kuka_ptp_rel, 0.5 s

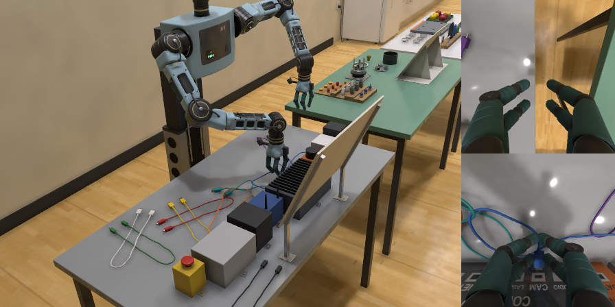R joints 37 15 -65 72 40 -80 -40, 450 -67 47, 0 0 -100, 0 100 0, 0, tips 18 -5 131, 19 6 131, -19 15 130, -19 -12 130. L joints -31 99 -17 115 74 -44 -56, 297 419 121, 0 0 -100, 0 100 0, 24, tips 19 20 131, 19 -20 131, -19 -21 131, -19 21 131. Torso joints 864. Base. Camera 1326 -1434 1051, -55 68 -49, 79 61 -6

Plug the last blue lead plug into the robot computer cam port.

R: PTP_REL {A1 1.90, A2 -2.05, A3 0.23, A4 -4.74, A5 0.25, A6 1.08, A7 -2.47}
L: PTP_REL {A1 0.02, A2 0.04, A3 -0.03, A4 0.05, A5 -0.03, A6 0.02, A7 0.08}
L: GRIP(24.4)
